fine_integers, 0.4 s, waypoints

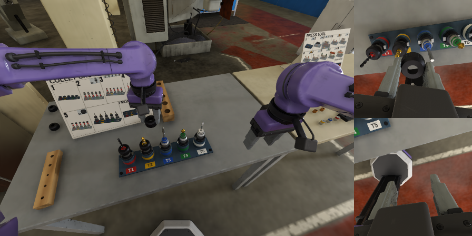R 356 -248 1104, 1 0 -100, 19 -98 0, 59. L 451 92 1101, 0 1 -100, -6 -100 -1, 40. Base. Head 0 49. Camera 129 0 1471, 66 0 -75, 0 -100 0
35601,-24777,110359,31251,3023,98,5922,45084,9175,110064,-31299,1001,-19,4026,0,0,0,-12,8493

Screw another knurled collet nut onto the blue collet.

35584,-24755,110359,31261,3049,96,5922,45101,5230,109180,-31407,1003,-5,2968,0,-4,-3,-17,8493
